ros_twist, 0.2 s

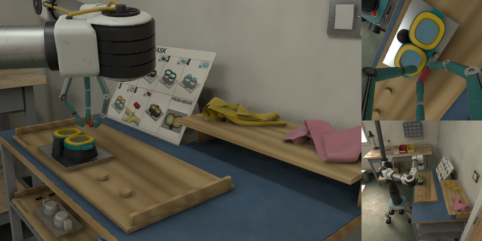R 479 -63 106, 0 -1 -100, 100 1 0, 29, tips 0 -17 197, 21 8 199, -21 8 199. Base. Camera 89 -921 380, 60 75 -28, 78 -63 1

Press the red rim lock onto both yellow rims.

twist: {linear: {x: -0.024, y: 0.086, z: -0.013}, angular: {x: 0.00, y: 0.00, z: 0.00}}
gripper: {position: 0.014}
thumb: {thumb_x: 0.000, thumb_y: 0.000, thumb_z: 0.000}
index: {index_x: 0.000, index_y: 0.000, index_z: 0.000}
middle: {middle_x: 0.000, middle_y: 0.000, middle_z: 0.000}
cmd_vel: {linear: {x: 0.000, y: 0.000}, angular: {z: 0.00}}
